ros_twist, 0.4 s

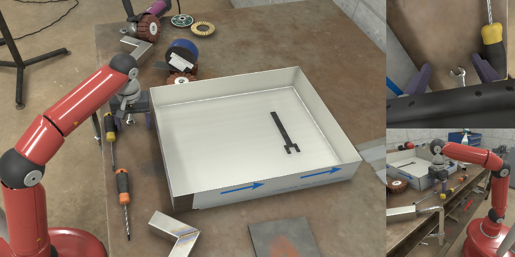R 403 267 865, 0 0 -100, -99 11 0, 78. Camera 416 -489 1669, 15 65 -74, 98 -22 0

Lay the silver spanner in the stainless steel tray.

twist: {linear: {x: 0.001, y: 0.015, z: 0.017}, angular: {x: 0.00, y: 0.00, z: 0.00}}
gripper: {position: 0.045}
